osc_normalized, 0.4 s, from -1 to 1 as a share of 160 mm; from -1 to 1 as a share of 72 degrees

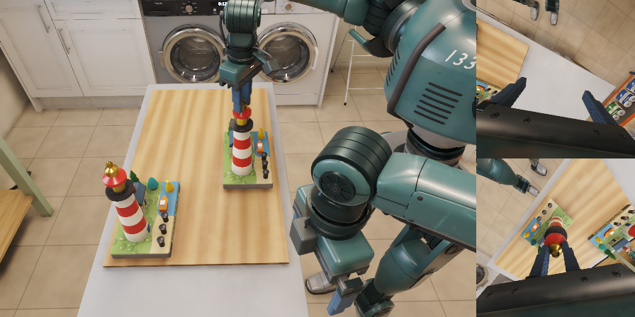R 406 -197 1117, 0 -1 -100, 75 66 -1, 25. L 420 240 1149, 0 0 -100, 0 100 0, 110. Base. Camera 582 422 1595, -18 -67 -72, -96 27 -1

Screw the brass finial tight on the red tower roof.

[0.001, 0.000, 0.015, 0.001, 0.002, -0.358, 1.00, 0.000, 0.000, 0.000, 0.000, 0.000, 0.000, -1.00, 0.000, 0.000, 0.000]
